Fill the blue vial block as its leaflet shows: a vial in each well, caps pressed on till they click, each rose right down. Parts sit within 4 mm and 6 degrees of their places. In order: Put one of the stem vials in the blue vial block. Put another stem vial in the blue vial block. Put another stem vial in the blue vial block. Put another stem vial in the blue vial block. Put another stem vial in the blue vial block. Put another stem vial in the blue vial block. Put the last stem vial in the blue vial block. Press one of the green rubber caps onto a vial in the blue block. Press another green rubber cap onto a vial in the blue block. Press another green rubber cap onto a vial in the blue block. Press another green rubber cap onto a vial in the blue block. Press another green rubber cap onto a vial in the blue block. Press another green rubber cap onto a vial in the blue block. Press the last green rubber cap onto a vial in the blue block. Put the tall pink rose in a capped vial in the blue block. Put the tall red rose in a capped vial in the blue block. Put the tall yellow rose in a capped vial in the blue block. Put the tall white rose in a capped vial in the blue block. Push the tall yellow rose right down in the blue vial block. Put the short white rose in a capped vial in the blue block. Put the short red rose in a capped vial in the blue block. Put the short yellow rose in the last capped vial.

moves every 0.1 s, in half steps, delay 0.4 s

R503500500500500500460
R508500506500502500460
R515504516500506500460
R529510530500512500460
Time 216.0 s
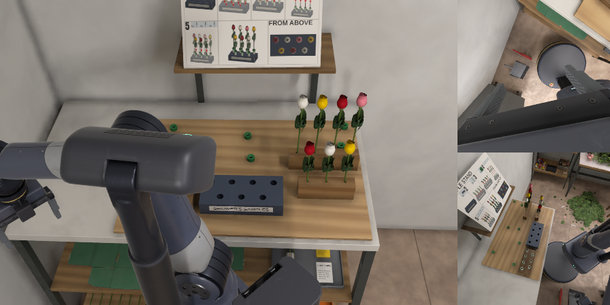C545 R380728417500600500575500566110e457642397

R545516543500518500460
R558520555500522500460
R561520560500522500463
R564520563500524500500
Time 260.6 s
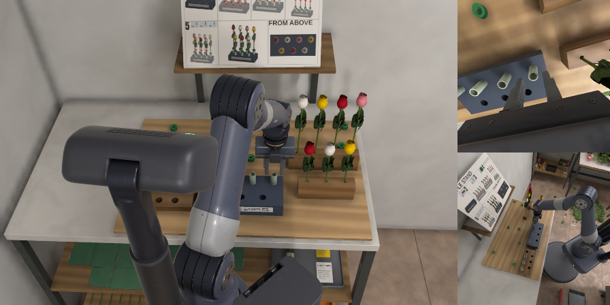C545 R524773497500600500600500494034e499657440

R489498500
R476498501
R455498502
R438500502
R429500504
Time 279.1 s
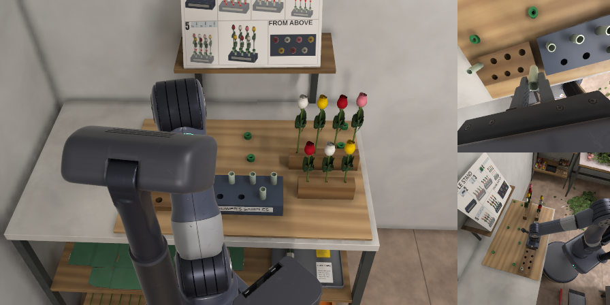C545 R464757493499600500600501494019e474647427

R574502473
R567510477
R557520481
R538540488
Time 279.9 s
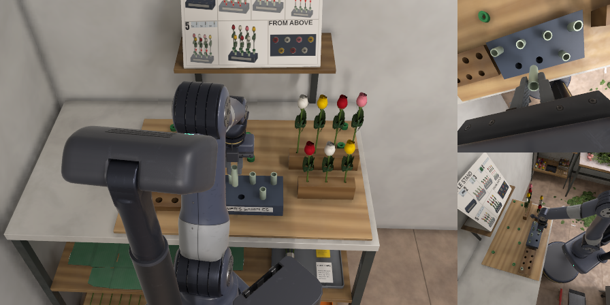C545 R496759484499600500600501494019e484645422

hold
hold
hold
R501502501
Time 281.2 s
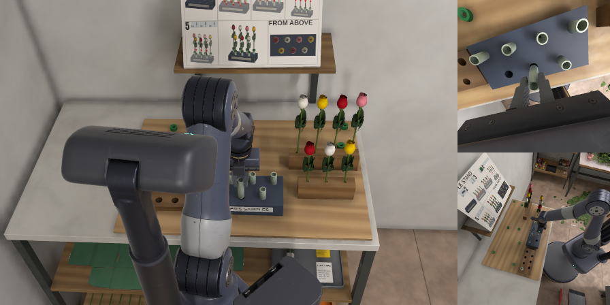C545 R499772484500600500600500494019e487649431

R500522500
R501522499
R501520499
R499516499
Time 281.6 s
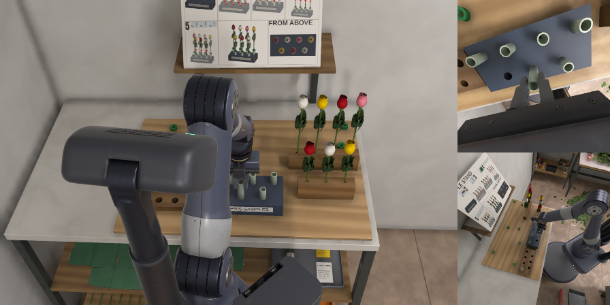C545 R498775484500600500600500494019e487650433

R499512499
R501508499
R501504499
hold
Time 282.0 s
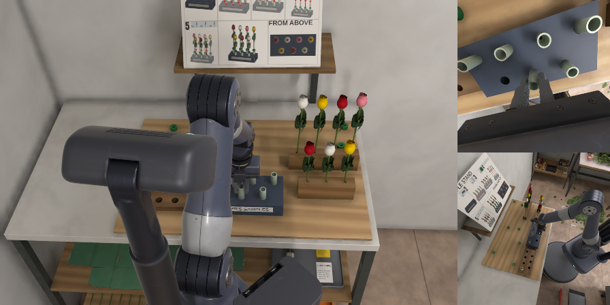C545 R499780484500600500600500494019e488652437

hold
R499500499500500500515
hold
hold
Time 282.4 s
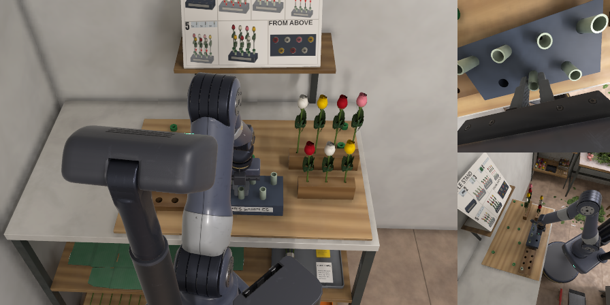C545 R499782484500600500600500494019e489653438

hold
hold
hold
R500494500
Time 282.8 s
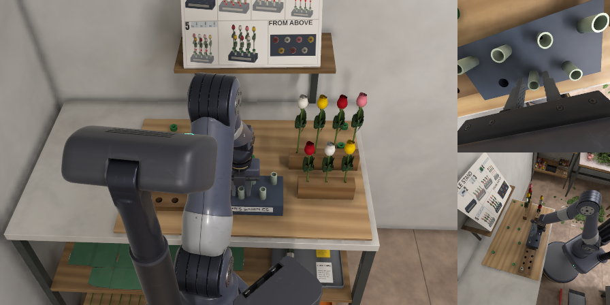C545 R498782484500600500600500494034e489653438

R500486500
R500472500
R500460500
R500460500
R500470500
R500482500
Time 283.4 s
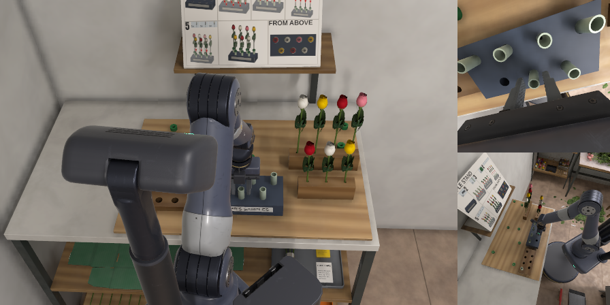C545 R499780484500600500600500494034e488652437

hold
hold
hold
R490500501
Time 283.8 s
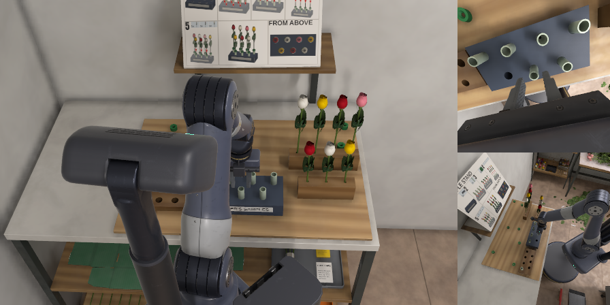C545 R499772484500600500600500494034e487649431

R477498505
R457498511
R440500516
R430500517
R429498519
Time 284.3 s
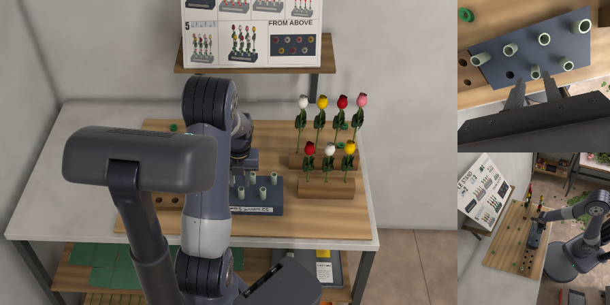C545 R496772485500600500600500494034e486649431

R426498519
R428500517
R426500519
R428500520
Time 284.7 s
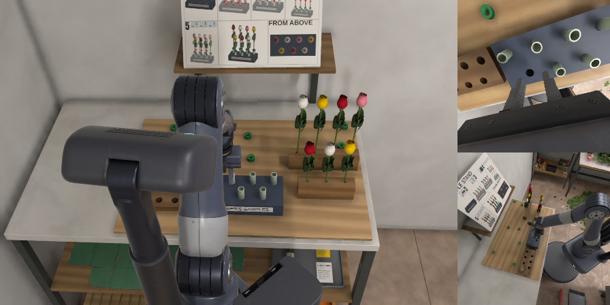C545 R482772488500600500600500494034e480649433

R426500519
R426500519
R428500517
R428500517
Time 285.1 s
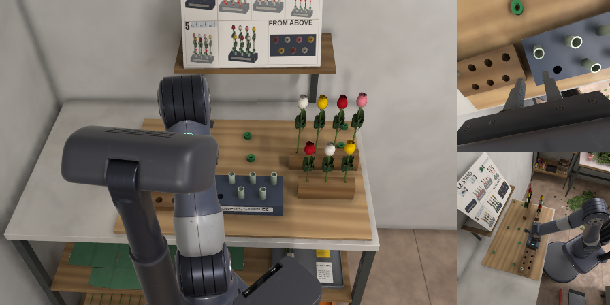C545 R468772492500600500600500494034e475650435

R428500517
R428500517
R429500519
R428500520
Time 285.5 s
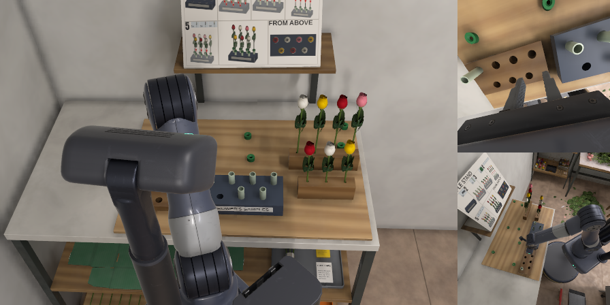C545 R451772495500600500600500494034e467653438

R428500520
R430500520
R436508517
R449518513
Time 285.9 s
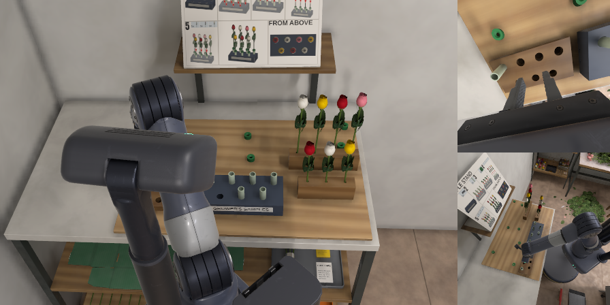C545 R435772499500600500600500494034e459656441

R469538508
R487550501
R499544499
R501526499
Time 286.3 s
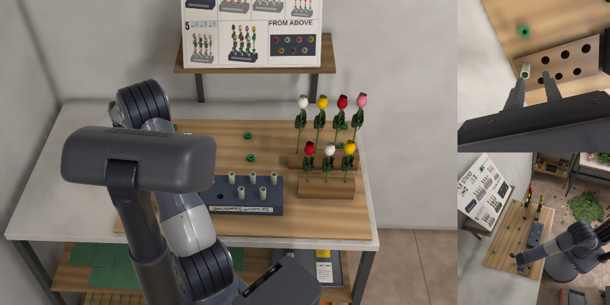C545 R420774503500600500600500494034e451661444

R503512500
hold
hold
hold
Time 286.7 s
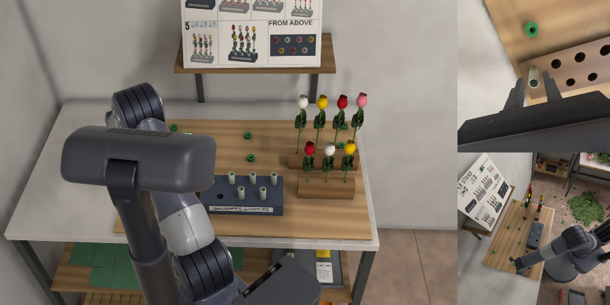C545 R417783504500600500600500494034e447667449

hold
hold
R503498497
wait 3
R501498499500500500494
hold
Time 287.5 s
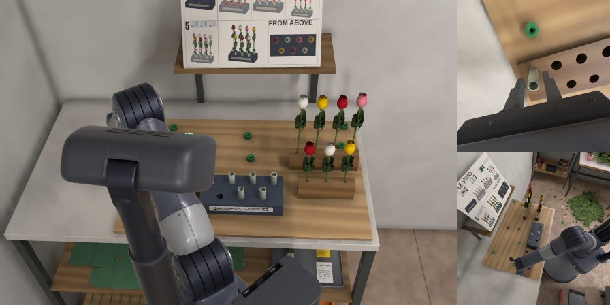C545 R417784504500600500600500494034e447668449

hold
R501498499500500500494
hold
R500500500500500500494
hold
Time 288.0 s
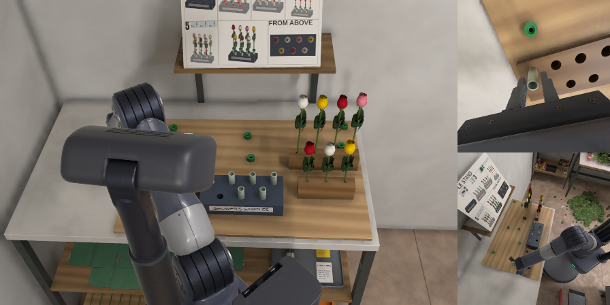C545 R417784504500600500600500494028e447668449

R501498499500500500494
hold
R501500499500500500494
hold
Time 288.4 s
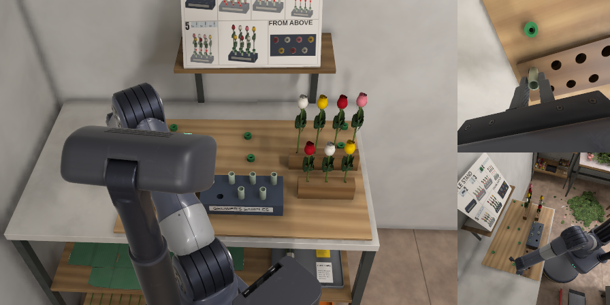C545 R417784504500600500600500494019e447668449

hold
R501486499
R500470500
R500448500
R500428500
R501418499
R506418497
R517428495
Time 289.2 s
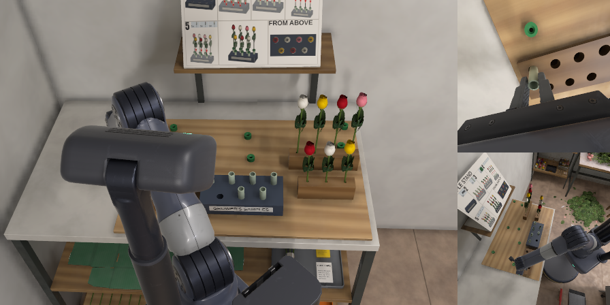C545 R417781504500600500600500494019e448666448

R531444489
R553468483
R573486477
R580496476
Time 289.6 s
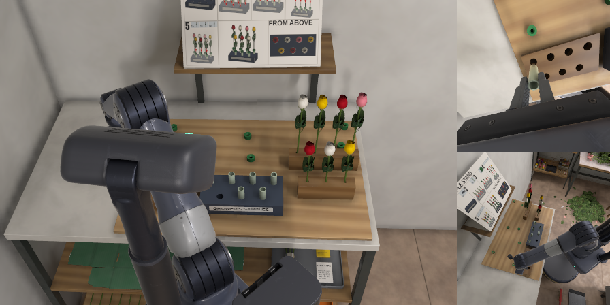C545 R418764504500600500600500494019e451659442

R581498475
R581498475
R585498473
R585498473
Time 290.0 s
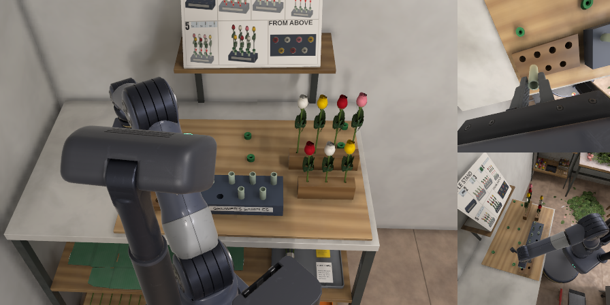C545 R428757501500600500600500494019e458653435

R584500475
R583502473
R580504473
R581502475
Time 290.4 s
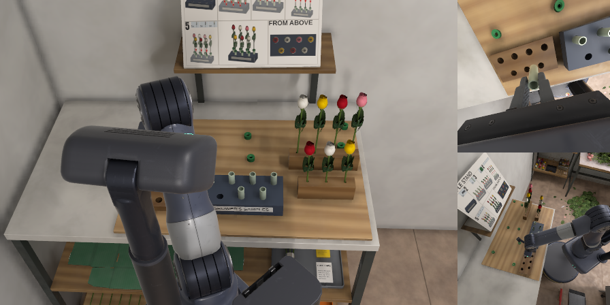C545 R446756496500600500600500494019e467649430

R581500475
R575506477
R563518481
R541540488
